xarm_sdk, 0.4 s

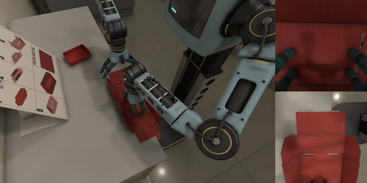R 333 -97 70, 0 1 -100, -100 1 0, 112, tips 19 -88 118, 19 88 118, -19 88 118, -19 -87 118. L 341 81 16, 0 0 -100, -1 100 0, 80, tips 18 49 131, 19 -47 131, -19 -48 131, -19 49 131. Base. Camera 483 385 633, -26 -49 -83, -90 43 3
right.set_servo_cartesian([332.8, -97.4, 70.3, 180.0, 0.4, -90.4])
right.set_gripper_position(850)
right.move_thumb(18.7, -87.8, 118.0)
right.move_index(18.6, 87.5, 117.9)
right.move_middle(-18.6, 88.0, 117.8)
right.move_ring(-18.6, -87.5, 118.0)
left.set_servo_cartesian([341.0, 81.1, 15.6, 179.9, 0.1, -179.7])
left.set_gripper_position(608)
left.move_thumb(18.5, 48.7, 131.4)
left.move_index(18.6, -47.5, 131.1)
left.move_middle(-18.6, -47.6, 131.1)
left.move_ring(-18.6, 48.7, 131.3)
base.move(0.0, 0.0, 0.0)

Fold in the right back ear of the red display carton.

right.set_servo_cartesian([335.2, -102.3, 67.4, 180.0, 0.1, -90.5])
right.move_thumb(18.6, -88.0, 117.9)
right.move_index(18.6, 88.2, 117.2)
right.move_middle(-18.6, 88.3, 117.6)
right.move_ring(-18.6, -87.9, 117.7)
left.set_servo_cartesian([340.2, 81.8, 8.3, 180.1, -0.1, -179.6])
left.set_gripper_position(615)
left.move_thumb(18.6, 47.3, 131.7)
left.move_index(18.6, -49.3, 131.6)
left.move_middle(-18.6, -48.3, 131.1)
left.move_ring(-18.6, 46.4, 131.9)
base.move(-0.1, 0.0, 0.0)
